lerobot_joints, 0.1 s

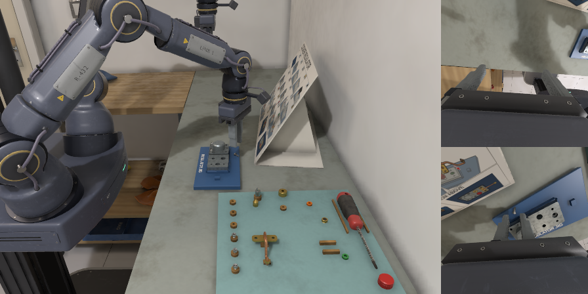R joints -42 60 -14 69 -5 63 63, 506 89 915, 0 0 -100, -46 -89 0, 21. L joints 12 11 -5 80 -18 83 -16, 424 416 1101, 0 0 -100, 0 -100 0, 110. Torso joints 505. Base. Camera 498 -761 1350, -4 88 -47, 100 2 -4
{"right_j1.pos": -41.8, "right_j2.pos": 60.3, "right_j3.pos": -14.5, "right_j4.pos": 68.7, "right_j5.pos": -4.5, "right_j6.pos": 63.1, "right_j7.pos": 63.0, "right_grip.pos": 19, "left_j1.pos": 12.1, "left_j2.pos": 11.2, "left_j3.pos": -5.5, "left_j4.pos": 79.8, "left_j5.pos": -18.2, "left_j6.pos": 83.2, "left_j7.pos": -16.2, "left_grip.pos": 100, "t1.pos": 505.0, "forward.pos": 0.0, "left.pos": 0.0, "turn_left.pos": 0.0}

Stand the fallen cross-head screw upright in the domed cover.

{"right_j1.pos": -41.5, "right_j2.pos": 61.0, "right_j3.pos": -14.4, "right_j4.pos": 69.4, "right_j5.pos": -4.6, "right_j6.pos": 61.6, "right_j7.pos": 62.8, "right_grip.pos": 19, "left_j1.pos": 12.1, "left_j2.pos": 11.1, "left_j3.pos": -5.5, "left_j4.pos": 79.8, "left_j5.pos": -18.2, "left_j6.pos": 83.2, "left_j7.pos": -16.2, "left_grip.pos": 100, "t1.pos": 505.0, "forward.pos": 0.0, "left.pos": 0.0, "turn_left.pos": 0.0}
